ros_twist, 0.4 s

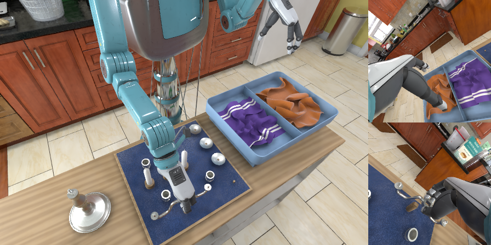R 544 -399 123, 0 0 -100, 96 -27 0, 20, tips 15 30 124, 25 64 125, 5 66 125. L 448 127 372, 0 0 -100, -100 0 0, 96, tips 15 12 123, 21 -106 124, 4 -106 125. Base. Camera 702 -559 713, -46 46 -75, 69 72 2

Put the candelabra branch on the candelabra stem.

right_twist: {linear: {x: -0.134, y: -0.149, z: 0.185}, angular: {x: -0.01, y: -0.01, z: -0.42}}
right_gripper: {position: 0.005}
right_thumb: {thumb_x: 0.000, thumb_y: 0.000, thumb_z: 0.000}
right_index: {index_x: 0.000, index_y: 0.000, index_z: 0.000}
right_middle: {middle_x: 0.000, middle_y: 0.000, middle_z: 0.000}
left_twist: {linear: {x: 0.000, y: 0.000, z: 0.000}, angular: {x: 0.00, y: 0.00, z: 0.00}}
left_gripper: {position: 0.096}
left_thumb: {thumb_x: 0.000, thumb_y: 0.000, thumb_z: 0.000}
left_index: {index_x: 0.000, index_y: 0.000, index_z: 0.000}
left_middle: {middle_x: 0.000, middle_y: 0.000, middle_z: 0.000}
cmd_vel: {linear: {x: 0.000, y: 0.000}, angular: {z: 0.000}}
